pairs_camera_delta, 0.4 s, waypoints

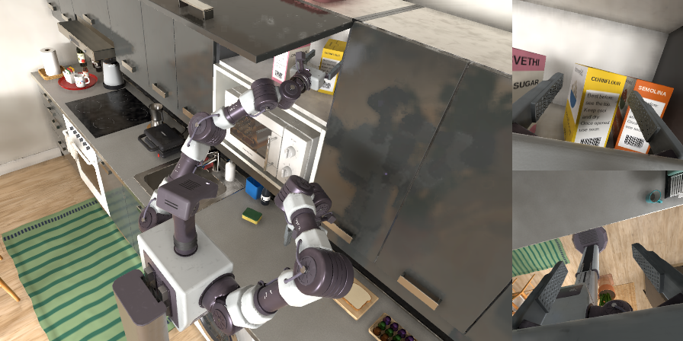R 136 254 1110, -9 77 63, 66 52 -55, 104. L 239 -380 1236, 63 -64 45, 77 45 -45, 104. Camera 1459, 9 -77 -63

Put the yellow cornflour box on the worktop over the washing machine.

R: position x=+1 y=+0 z=+0 | L: position x=+31 y=-26 z=+35 rotation rx=+0.1 ry=+0.3 rz=-0.4
